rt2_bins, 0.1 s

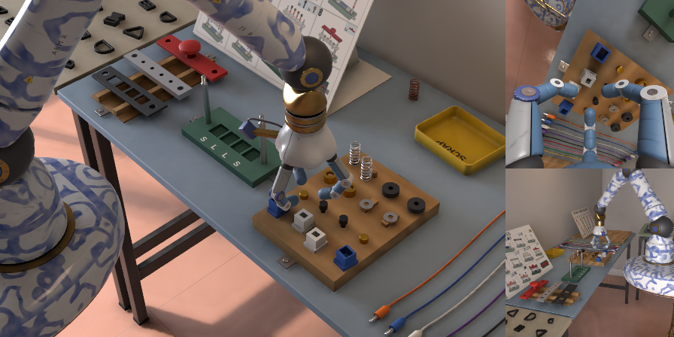R 439 -219 96, 0 0 -100, 100 2 0, 39, tips 0 -28 133, 23 13 133, -23 14 132. Base. Camera -204 -871 988, 47 57 -67, 74 -67 -5

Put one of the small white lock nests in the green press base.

0 128 128 125 128 128 128 184 128 128 128 128 128 128 128 128 128 128 128 128
